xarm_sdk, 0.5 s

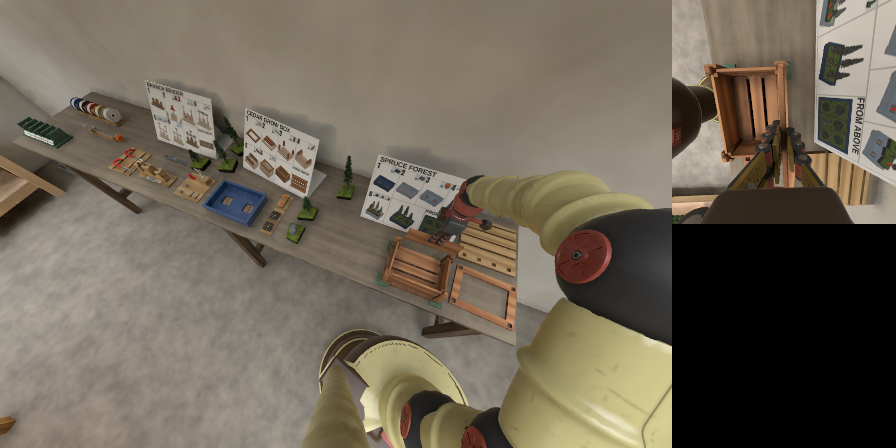R 519 166 197, 1 -1 -100, 96 28 0, 7. Base. Camera 27 235 928, 38 30 -88, 62 -78 0
arm.set_servo_cartesian([518.5, 165.8, 196.7, 179.7, 0.6, 106.0])
arm.set_gripper_position(45)
base.move(0.0, 0.0, 0.0)

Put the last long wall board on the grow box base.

arm.set_servo_cartesian([515.2, 172.7, 177.8, 179.9, 0.1, 106.0])
arm.set_gripper_position(1)
base.move(0.1, 0.0, 0.0)
